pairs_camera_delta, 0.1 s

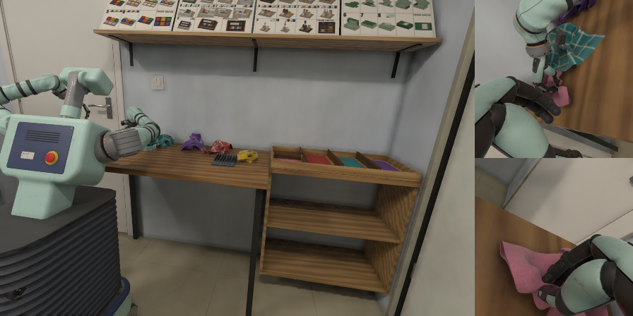R -705 -114 1492, -5 96 27, -77 -21 61, 0, tips 14 36 102, 17 48 105, 3 48 104. L -863 -225 1280, -5 96 27, -75 14 -65, 44, tips 13 -11 104, 17 -67 105, 4 -68 105. Base. Camera 1158, 6 -96 -27

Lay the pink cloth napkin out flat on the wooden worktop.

R: position x=+1 y=-13 z=-5 thumb thumb_x=+1 thumb_y=+13 thumb_z=-5 index index_x=+0 index_y=-12 index_z=-5 middle middle_x=+0 middle_y=-5 middle_z=-2 | L: position x=+0 y=+0 z=+0 grip=+1 thumb thumb_x=+0 thumb_y=+0 thumb_z=+0 index index_x=+0 index_y=+0 index_z=+0 middle middle_x=+0 middle_y=+0 middle_z=+0 | base forward=+0 left=+0 turn_left=+0.0
